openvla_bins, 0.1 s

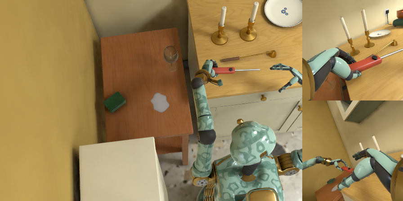R 528 -89 1609, -94 32 14, -32 -95 3, 81, tips 13 -10 103, 18 89 104, 3 90 105. L 287 -135 1709, 53 16 83, 5 97 -22, 24, tips 14 -20 104, 18 -56 105, 4 -56 105. Camera 2499, -8 -39 -92

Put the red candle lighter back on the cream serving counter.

128 128 128 128 128 128 255 128 128 128 128 128 128 128 128 128 145 129 134 122 131 131 29 128 128 128 128 128 128 128 128 128
